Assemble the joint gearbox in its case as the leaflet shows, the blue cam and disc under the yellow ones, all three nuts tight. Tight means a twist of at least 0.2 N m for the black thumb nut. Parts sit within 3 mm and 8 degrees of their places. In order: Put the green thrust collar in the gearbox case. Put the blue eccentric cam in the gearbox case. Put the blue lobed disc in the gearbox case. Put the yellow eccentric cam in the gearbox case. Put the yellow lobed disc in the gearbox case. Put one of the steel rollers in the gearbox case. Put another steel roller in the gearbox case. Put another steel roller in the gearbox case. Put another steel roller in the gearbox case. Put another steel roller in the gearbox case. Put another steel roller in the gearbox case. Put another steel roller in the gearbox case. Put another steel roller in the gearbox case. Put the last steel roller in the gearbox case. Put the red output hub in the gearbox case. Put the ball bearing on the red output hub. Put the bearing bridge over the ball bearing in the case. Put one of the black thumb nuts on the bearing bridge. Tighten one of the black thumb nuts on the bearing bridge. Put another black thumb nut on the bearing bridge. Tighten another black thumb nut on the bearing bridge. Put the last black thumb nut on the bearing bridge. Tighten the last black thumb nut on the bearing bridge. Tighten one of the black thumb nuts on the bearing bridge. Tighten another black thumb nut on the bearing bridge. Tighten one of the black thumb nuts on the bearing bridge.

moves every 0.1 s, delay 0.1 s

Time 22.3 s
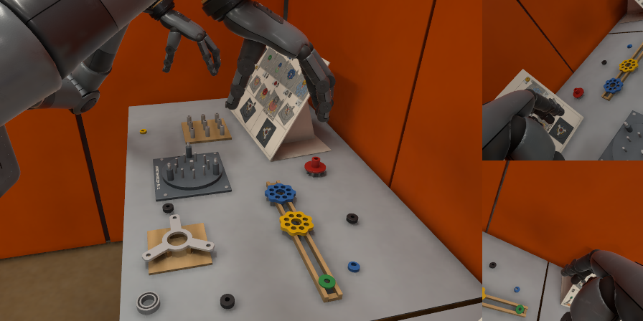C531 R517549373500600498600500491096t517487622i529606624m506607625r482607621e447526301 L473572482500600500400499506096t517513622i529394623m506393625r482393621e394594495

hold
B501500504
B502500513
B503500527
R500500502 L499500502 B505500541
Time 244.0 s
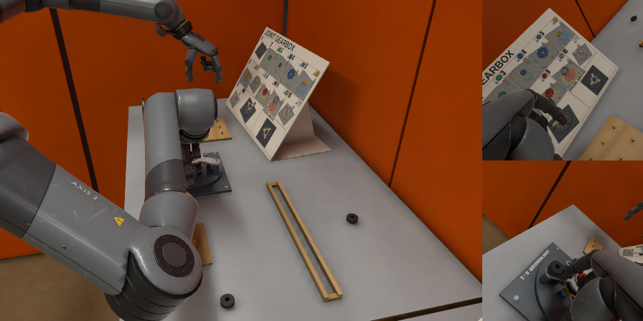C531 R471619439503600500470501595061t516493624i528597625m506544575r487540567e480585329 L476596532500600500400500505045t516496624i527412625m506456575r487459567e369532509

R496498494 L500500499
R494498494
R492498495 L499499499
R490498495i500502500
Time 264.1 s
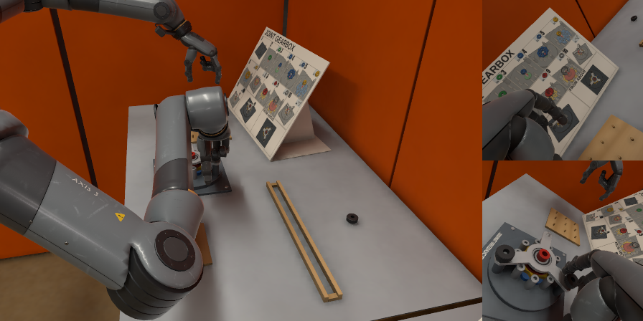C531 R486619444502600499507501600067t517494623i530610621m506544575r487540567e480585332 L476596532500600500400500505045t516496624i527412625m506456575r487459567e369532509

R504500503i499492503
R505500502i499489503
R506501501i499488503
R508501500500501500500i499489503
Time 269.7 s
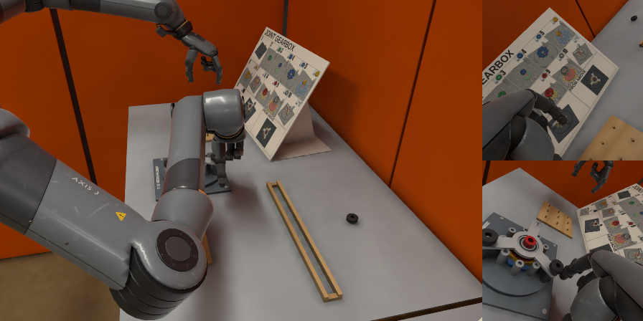C531 R494619441502600499509501600062t517494623i528600625m506544575r487540567e481583329 L476596532500600500400500505045t516496624i527412625m506456575r487459567e369532509

R492499497
R490499498
R489499500
R487499502
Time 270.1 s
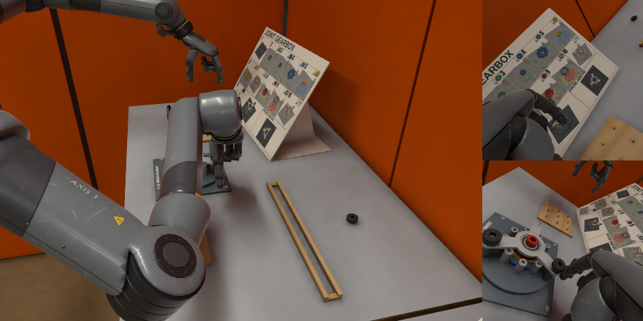C531 R493619440502600499510501599061t517494623i528598625m506544575r487540567e480583328 L477596532500600500400500505045t516496624i527412625m506456575r487459567e369532509

R487500502
R489500503i501507498
R492500504i501509497
R493500505i501510497
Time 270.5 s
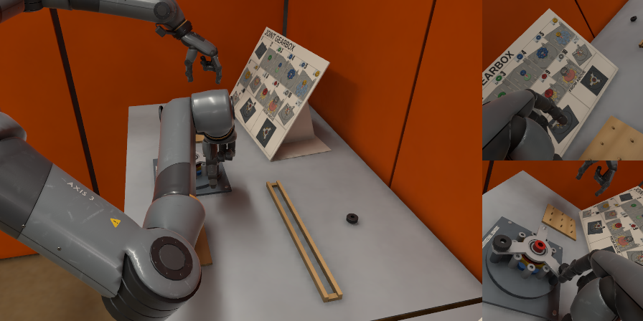C531 R489619440502600499509501600058t517494623i528592626m506544575r487540567e480584328 L476596532500600501400500505045t516496624i527412625m506456575r487459567e369532509

R493500505i501513497
R494501506i501515497
R495501508i502516496
R499501509i502517496
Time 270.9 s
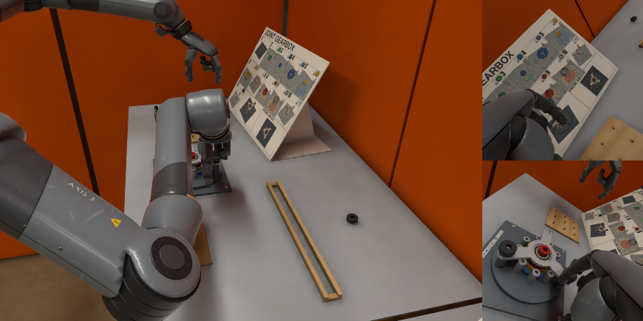C531 R486619441502600499507501600060t517494623i528596626m506544575r487540567e480585329 L476596532500600501400500505045t516496624i527412625m506456575r487459567e369532509

R502500508
R504500506i501509497
R505501504i500502499 L500500500
R504501503i500498500 L500499499
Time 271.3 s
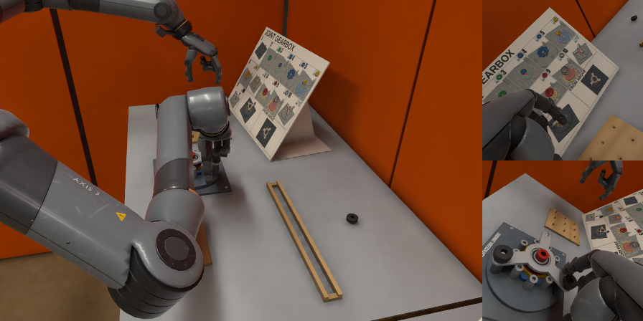C531 R487619444502600499507501600067t517494623i529610622m506544575r487540567e480585332 L476596532500600500400500505045t516496624i527412625m506456575r487459567e369532509

R505500502i499495501
R506500501i499494502
R507501501i499493502
R508501500i499491503
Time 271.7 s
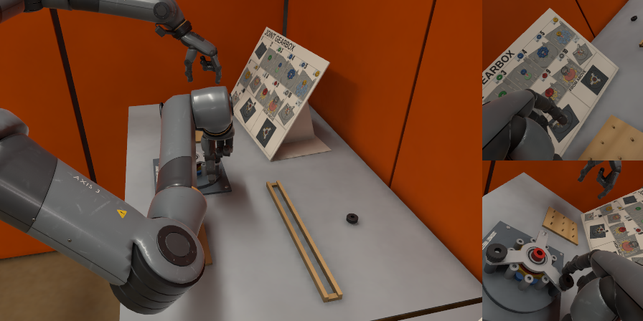C531 R488619445502600500507500600065t517494623i529607622m506544575r487540567e481585333 L476596532500600500400500505045t516496624i527412625m506456575r487459567e369532509

R508500499i499490503
R508500497i499489503
R507501496i499487503
R507501495i499486503
